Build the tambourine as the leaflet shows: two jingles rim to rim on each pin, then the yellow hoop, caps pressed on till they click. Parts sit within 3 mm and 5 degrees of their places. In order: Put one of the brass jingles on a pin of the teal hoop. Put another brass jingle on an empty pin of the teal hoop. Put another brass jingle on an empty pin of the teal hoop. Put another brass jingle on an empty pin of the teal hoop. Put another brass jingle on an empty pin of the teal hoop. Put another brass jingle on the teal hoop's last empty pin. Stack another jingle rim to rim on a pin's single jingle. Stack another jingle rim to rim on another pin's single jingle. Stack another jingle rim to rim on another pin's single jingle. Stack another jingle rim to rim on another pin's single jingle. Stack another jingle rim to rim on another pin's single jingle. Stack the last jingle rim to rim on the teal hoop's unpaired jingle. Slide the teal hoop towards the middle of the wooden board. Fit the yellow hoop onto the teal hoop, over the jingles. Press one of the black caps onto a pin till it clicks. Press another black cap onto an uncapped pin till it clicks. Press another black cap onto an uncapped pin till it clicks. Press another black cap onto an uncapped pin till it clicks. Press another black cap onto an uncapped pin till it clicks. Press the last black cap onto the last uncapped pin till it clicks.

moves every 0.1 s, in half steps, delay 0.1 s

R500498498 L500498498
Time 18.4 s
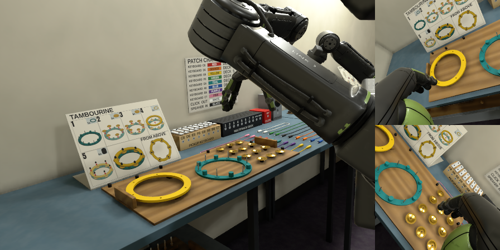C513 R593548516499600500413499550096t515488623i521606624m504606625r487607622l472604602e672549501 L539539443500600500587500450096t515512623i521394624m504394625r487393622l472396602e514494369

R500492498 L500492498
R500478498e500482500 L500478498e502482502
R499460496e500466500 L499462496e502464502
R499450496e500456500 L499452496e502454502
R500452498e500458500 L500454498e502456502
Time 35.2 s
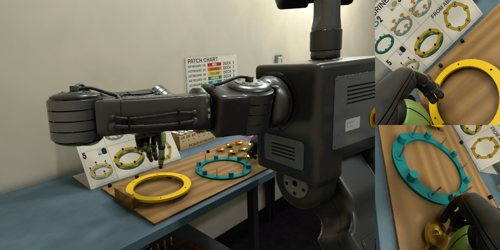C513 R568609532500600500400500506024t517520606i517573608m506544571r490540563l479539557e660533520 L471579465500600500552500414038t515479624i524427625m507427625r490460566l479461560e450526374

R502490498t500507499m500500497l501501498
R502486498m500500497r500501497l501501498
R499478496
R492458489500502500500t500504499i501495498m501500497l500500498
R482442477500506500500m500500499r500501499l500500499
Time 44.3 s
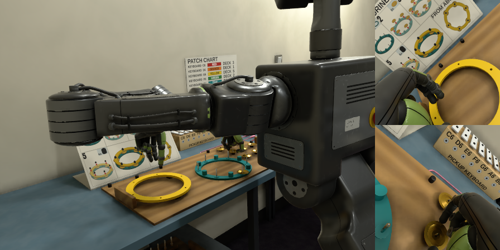C513 R543609560499600500434500575024t517519607i517572607m506544568r491540560l479539555e632537529 L471579465500600500552500414038t515479624i524427625m507427625r490460566l479461560e450526374

R502478498
R504458485500498500500
R507444470500494500500m500501499r500501499l500501499
R514450447500492500500
R518468426500492500500
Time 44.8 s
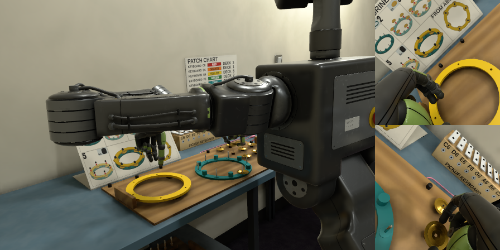C513 R544600556499600500431499573024t516519607i517572607m506544565r490541558l478541553e634534529 L471579465501600500552500414038t515479624i524427625m507427625r490460566l479461560e450526374

R520484414500492500500r500501500
R522494411500492498500m500500501l501500501
R522500409500492498500r500500501e515502495
R520502412500492500500e510502496
R516508426498492500500i501495499m500499501e506506497
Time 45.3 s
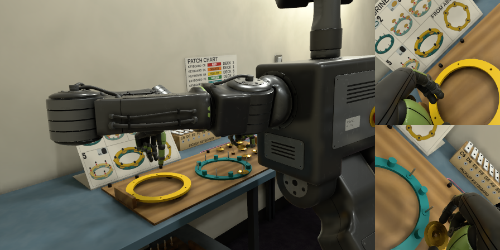C513 R549597533500600501426499567024t516519607i517572607m506545566r490542559l479541553e642533527 L471579465501600500552500414038t515479624i524427625m507427625r490460566l479461560e450526374

R513514445498494500500e506508499
R507508470e502506500
R504504489
hold
hold
R498502498
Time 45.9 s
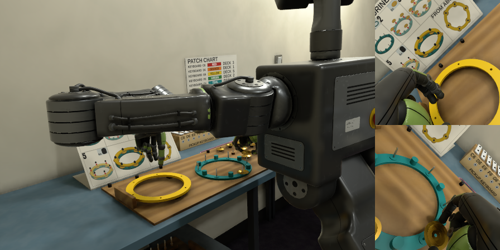C513 R551599523499600500424499565024t516519607i517572608m506544567r490542559l479541553e643534527 L471579465500600500552500414038t515479624i524427625m507427625r490460566l479461560e450526374

R496506499
R498510498
R500512500
R502514500
R502516500
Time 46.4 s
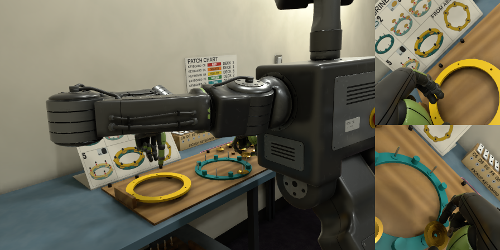C513 R550601523500600500424500565024t516519607i517572608m506544567r490542559l479541553e642536527 L471579465500600500552500414038t515479624i524427625m507427625r490460566l479461560e450526374

R504522499
R504532499
R504536501
R500522502t500504499
R502508500t501503499
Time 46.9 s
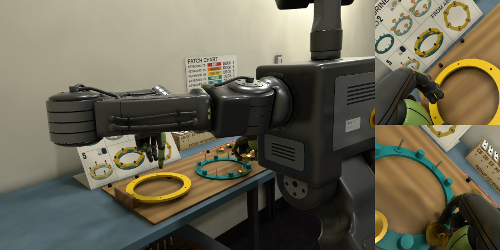C513 R550607523500600500424500565022t516520607i517571607m506544567r490542559l479541553e641539527 L471579465501600500552500414038t515479624i524427625m507427625r490460566l479461560e450526374

Ri500497500
Rt500502499
hold
Rt500501499i500497499
Rt500501500i500499500
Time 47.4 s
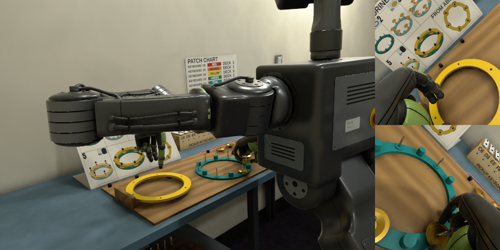C513 R550608523499600500424500565022t517521606i517572609m506544567r490542559l479541553e641540527 L471579465500600500552500414038t515479624i524427625m507427625r490460566l479461560e450526374

R502496498t500499500i500501500
R502486498t499496500i500503499
R502474502t498494501i500506500
R508456515500502500500t499496500i499506499m500500503r500500502l500499502
R519442531500506500500t500498500m500500505l500498503e526460496
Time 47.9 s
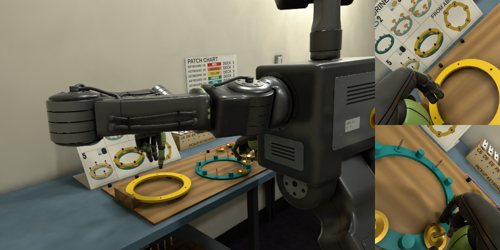C513 R550606523499600500424499565026t516518607i517574608m506544567r490542559l479541553e642539527 L471579465500600500552500414038t515479624i524427625m507427625r490460566l479461560e450526374

R531454554500508500500i499501500m500500506
R540476572500506500500r500500502l501499503
R546490586500508500500i500499500m500500503l500500502
R546496586500508500500r500500502
R544508584500508500500r500500502l500500502
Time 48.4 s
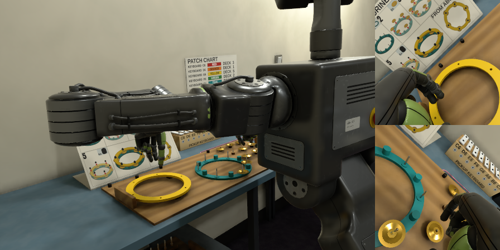C513 R558597539499600500428500570030t516516607i516578608m506544573r490542562l479539557e652532524 L471579465501600500552500414038t515479624i524427625m507427625r490460566l479461560e450526374

R541520576500508500500
R529542554500508500500r500500502e506510497
R517558532502506500500r500499501e490514504
R508546513r500499501e490514504
R504524501r500499501
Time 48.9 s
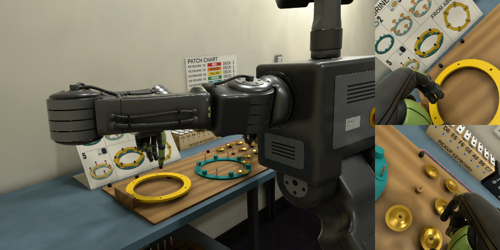C513 R567605556500600500433500574030t516516607i516577608m506544574r490541565l479539559e655534522 L471579465500600500552500414038t515479624i524427625m507427625r490460566l479461560e450526374

hold
R500500498
hold
hold
hold
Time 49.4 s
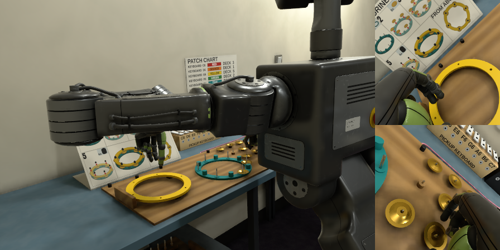C513 R567609557500600500433499574030t516516607i516577608m506544574r490540566l479539559e655535522 L471579465500600500552500414038t515479624i524427625m507427625r490460566l479461560e450526374

hold
R501498496
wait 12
R502500500t501505500i501495500
R504502501
Ri501495500
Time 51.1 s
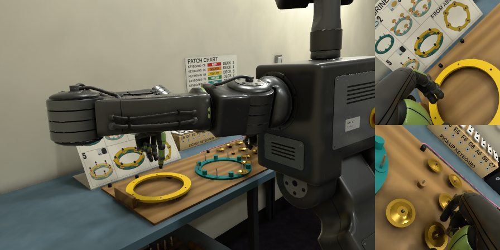C513 R568609557500600500433499574026t516518607i516575608m506544574r490540566l479539559e655535522 L471579465500600500552500414038t515479624i524427625m507427625r490460566l479461560e450526374

Rt500501500i501495500
Rt499500499i500498499
Rt499503499i500496499m500500498r500500498l500501498
Rm500500497r500500497
Rt500505499i500496499m500500497l501500497
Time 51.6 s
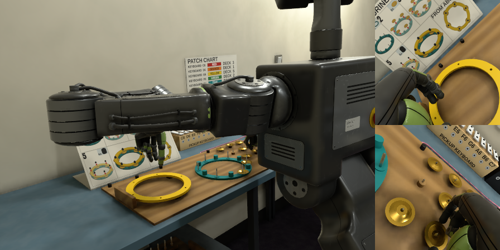C513 R568609557500600500433499574024t516519607i517572608m506544573r490540565l479539558e655535522 L471579465500600500552500414038t515479624i524427625m507427625r490460566l479461560e450526374

Rm500500497r500500497l501500498
hold
R502496500m500500497r500501498l500501498
R502492500
R500486500
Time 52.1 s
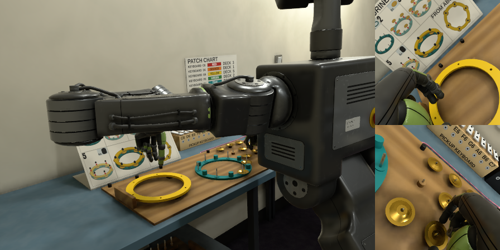C513 R568609557500600500433500574024t517520607i517573608m506544569r490541561l479540555e655535522 L471579465500600500552500414038t515479624i524427625m507427625r490460566l479461560e450526374

R498476498500502500500
R484454490500506500500
R465436481500510500500
R436446470500512500500
R412470460500512500500e418492530
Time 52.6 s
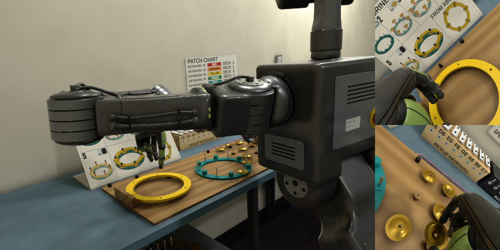C513 R563599554500600500437499578024t517520607i516573608m506544568r490541561l479540555e653533523 L471579465500600500552500414038t515479624i524427625m507427625r490460566l479461560e450526374

R401490453500512500500e404496530
R403498455500512500500
R417506461500512500500
R434510466500510502500
R464508479
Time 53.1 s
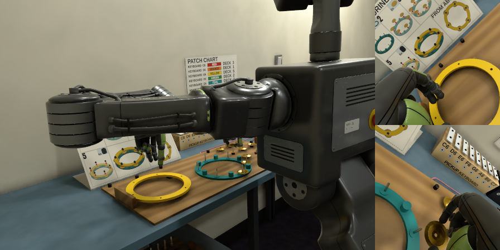C513 R538598544500600500446500584024t517520607i516573608m506544568r490541561l479540555e629533529 L471579465500600500552500414038t515479624i524427625m507427625r490460566l479461560e450527374

hold
hold
hold
R502500500
hold
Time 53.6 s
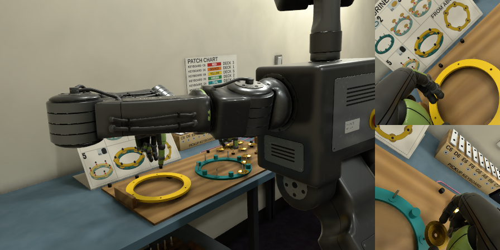C513 R535599542499600500447500585024t517520607i516573608m506544568r490541561l479540555e624535530 L471579465500600500552500414038t515479624i524427625m507427625r490460566l479461560e450527374

R500500500
R500504500
R500508500
R500510500
R502512500
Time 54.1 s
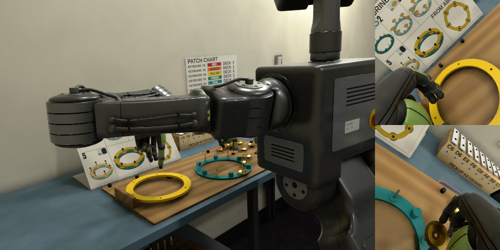C513 R535600542499600500447500585024t517520607i516573608m506544568r490541561l479540555e623535530 L471579465500600500552500414038t515479624i524427625m507427625r490460566l479461560e450527374

R502514500
R502518500
R504526499
R502526500
R502520500e494504499
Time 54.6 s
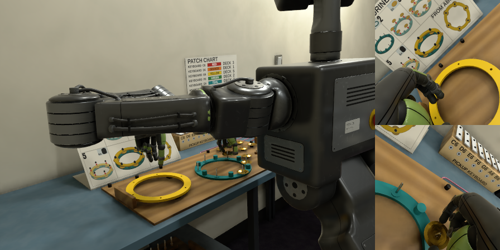C513 R534606542499600500447500585023t516520607i516573608m506544568r490541561l479540555e622538529 L471579465500600500552500414038t515479624i524427625m507427625r490460566l479461560e450527374

R502512498
hold
hold
R502498500
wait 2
R502496500t500503499m500500499r499500499
R502494500t500501500i500498499m500500501r499500500l500500501
